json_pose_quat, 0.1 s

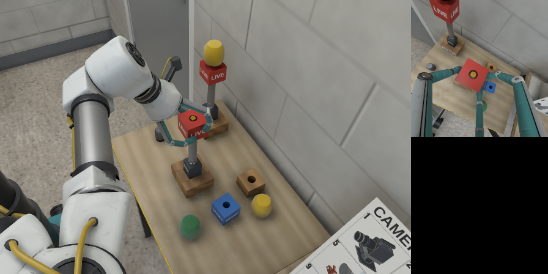R 531 -180 253, 52 4 -85, 6 -100 -1, 49, tips 0 -54 200, 16 10 199, -17 10 199. Camera 305 -649 864, 30 56 -77, 90 -43 3
{"arm": {"position": [0.531, -0.180, 0.253], "rotation": [0.012, -0.962, -0.027, -0.271], "gripper": 0.049, "thumb": [0.000, -0.054, 0.200], "index": [0.016, 0.010, 0.199], "middle": [-0.017, 0.010, 0.199]}}

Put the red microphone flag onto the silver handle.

{"arm": {"position": [0.531, -0.179, 0.246], "gripper": 0.035, "thumb": [0.000, -0.041, 0.200], "index": [0.015, 0.001, 0.197], "middle": [-0.016, 0.003, 0.198]}}
